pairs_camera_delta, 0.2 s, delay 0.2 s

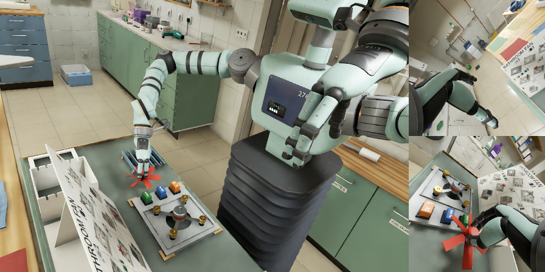R -194 117 859, -14 85 51, 10 52 -85, 19, tips 13 22 105, 19 53 105, 3 55 106. L 130 6 309, -14 85 50, 75 -24 62, 81, tips 13 10 103, 18 -89 104, 3 -90 105. Base. Camera 1512, 14 -85 -51

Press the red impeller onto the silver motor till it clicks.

R: position x=+73 y=+23 z=-54 rotation rx=-0.1 ry=+0.1 rz=-0.2 grip=-15 thumb thumb_x=+3 thumb_y=+27 thumb_z=-10 index index_x=-2 index_y=-17 index_z=-7 middle middle_x=+1 middle_y=-11 middle_z=-4 | L: position x=+0 y=+0 z=+0 | base forward=+0 left=+0 turn_left=+0.0
